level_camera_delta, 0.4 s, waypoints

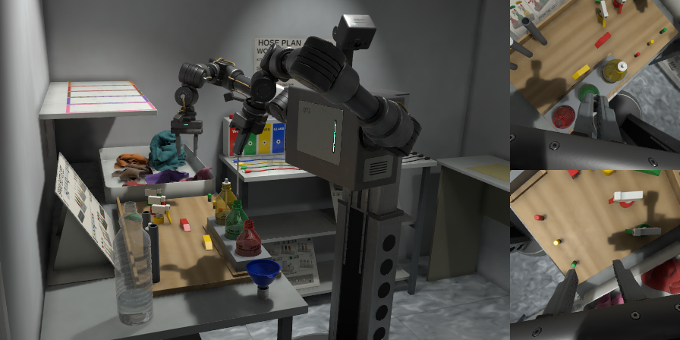R -241 474 1790, 0 99 -11, -100 0 2, 50. L -41 361 1422, -33 92 23, 58 0 81, 8. Base. Camera 695, 1 29 96, 100 -2 0

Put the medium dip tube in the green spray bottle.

R500500500 L498521500501501500498 B500500500
